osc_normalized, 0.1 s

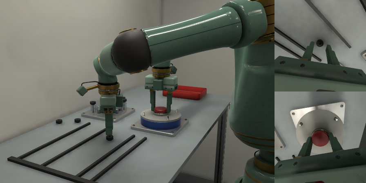R 392 49 888, -1 1 -100, -100 -9 1, 49. L 488 251 860, 0 0 -100, 50 -87 0, 36. Base. Camera 5 981 1195, 45 -86 -24, -89 -46 0

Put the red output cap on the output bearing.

[-0.003, -0.002, -0.001, 0.000, 0.000, 0.000, -0.16, 0.000, 0.000, 0.000, 0.000, 0.000, 0.000, 0.35, 0.000, 0.000, 0.000]
